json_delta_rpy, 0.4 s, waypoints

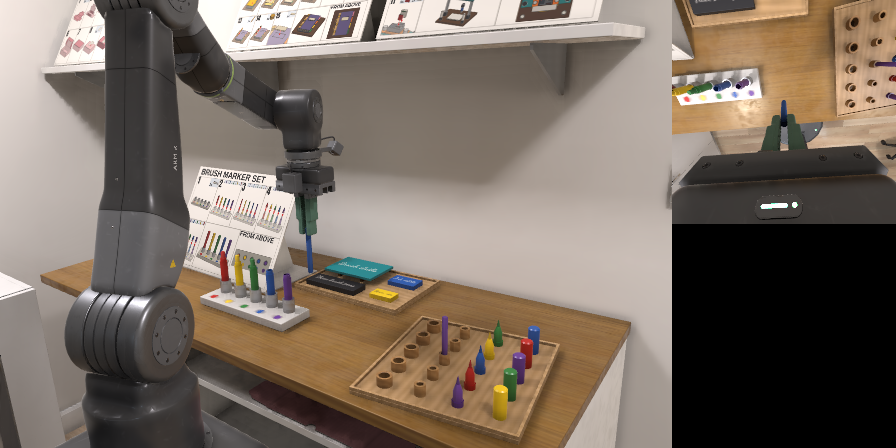R 490 81 237, 0 -1 -100, 0 -100 1, 9. Base. Camera -267 -615 529, 74 61 -27, 63 -78 -4

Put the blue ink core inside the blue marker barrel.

{"arm": {"position": {"x": 34.7, "y": 154.3, "z": -21.3}, "rotation": {"roll": 0.4, "pitch": -0.1, "yaw": 0.0}, "grip": 0.06}}
